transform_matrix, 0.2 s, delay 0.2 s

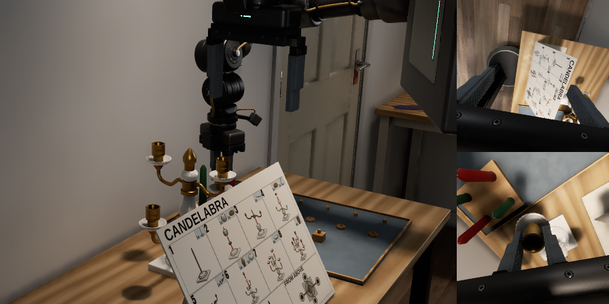R 498 -276 979, 0 0 -100, -68 73 0, 29. L 419 294 1308, 0 0 -100, 87 -50 -1, 110. Camera 399 1166 1507, 5 -95 -31, -100 -7 3
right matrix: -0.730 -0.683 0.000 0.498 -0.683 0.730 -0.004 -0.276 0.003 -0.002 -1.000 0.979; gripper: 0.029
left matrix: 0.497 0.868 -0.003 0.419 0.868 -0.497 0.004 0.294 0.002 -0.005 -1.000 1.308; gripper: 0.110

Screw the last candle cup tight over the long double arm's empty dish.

right matrix: -0.992 0.124 -0.001 0.498 0.124 0.992 -0.002 -0.275 0.001 -0.002 -1.000 0.978; gripper: 0.018
